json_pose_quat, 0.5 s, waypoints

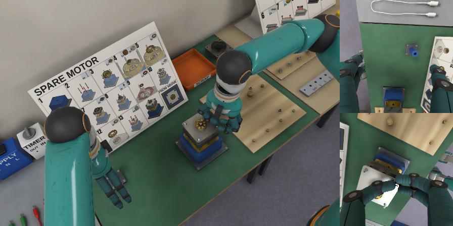R 486 -76 127, 9 6 -99, -97 -23 -10, 1, tips 0 -10 130, 12 6 130, -12 10 132. L 596 225 172, 0 0 -100, 97 -25 0, 126, tips 0 76 146, 12 -74 147, -12 -74 147. Base. Camera 277 262 778, 44 -36 -82, -75 -65 -11
{"right": {"position": [0.486, -0.076, 0.127], "rotation": [0.049, -0.783, 0.620, -0.016], "gripper": 0.001, "thumb": [0.000, -0.010, 0.130], "index": [0.012, 0.006, 0.130], "middle": [-0.012, 0.010, 0.132]}, "left": {"position": [0.596, 0.225, 0.172], "rotation": [0.002, -0.791, -0.611, 0.002], "gripper": 0.126, "thumb": [0.000, 0.076, 0.146], "index": [0.012, -0.074, 0.147], "middle": [-0.012, -0.074, 0.147]}, "base": [0.000, 0.000, 0.000]}

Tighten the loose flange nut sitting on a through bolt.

{"right": {"position": [0.483, -0.076, 0.126], "rotation": [0.052, -0.637, 0.769, -0.005], "gripper": 0.000, "thumb": [0.000, -0.005, 0.126], "index": [0.012, 0.005, 0.128], "middle": [-0.012, 0.004, 0.128]}}
